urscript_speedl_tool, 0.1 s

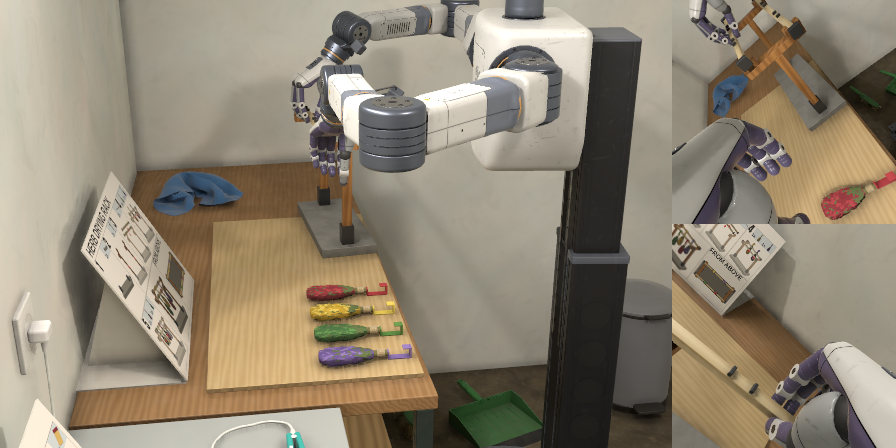R -69 525 2028, -2 100 -3, -95 -3 -32, 7, tips 15 34 124, 21 57 126, 4 56 125, -13 54 122, -28 54 109. L -1 540 1641, -1 100 -2, 17 -2 -99, 47, tips 15 -16 124, 21 -78 125, 4 -78 125, -12 -78 122, -28 -81 109. Base. Camera 827, -1 37 93, 100 2 0

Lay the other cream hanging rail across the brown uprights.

speedl(in_tool([-0.009, -0.002, 0.049, 0.00, 0.00, 0.00]), a=5) # right
rq_move(255) # right
set_thumb([0.000, 0.000, 0.000]) # right
set_index([0.000, 0.000, 0.000]) # right
set_middle([0.000, 0.000, 0.000]) # right
set_ring([0.000, 0.000, 0.000]) # right
set_little([0.000, 0.000, 0.000]) # right
speedl(in_tool([0.000, 0.000, 0.000, 0.00, 0.00, 0.00]), a=5) # left
rq_move(129) # left
set_thumb([0.000, 0.000, 0.000]) # left
set_index([0.000, 0.000, 0.000]) # left
set_middle([0.000, 0.000, 0.000]) # left
set_ring([0.000, 0.000, 0.000]) # left
set_little([0.000, 0.000, 0.000]) # left
set_base([0.000, 0.000, 0.00])
